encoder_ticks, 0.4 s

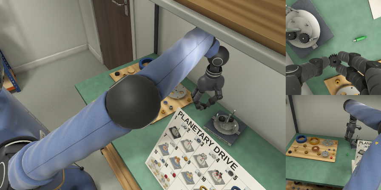R joints 141 25 -141 82 -73 47 -23, 849 -307 120, 0 1 -100, -92 40 0, 14, tips 0 -19 176, 15 18 178, -15 16 177. Torso joints 340. Base. Camera 293 -747 844, 34 62 -71, 87 -49 -2
3648,2335,442,2985,1219,2583,1786,14,0,-19,176,15,18,178,-15,16,177,340,0,0,2048

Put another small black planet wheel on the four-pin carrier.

3626,2328,375,2858,1179,2615,1626,0,0,-6,171,15,9,174,-15,8,174,339,0,0,2048
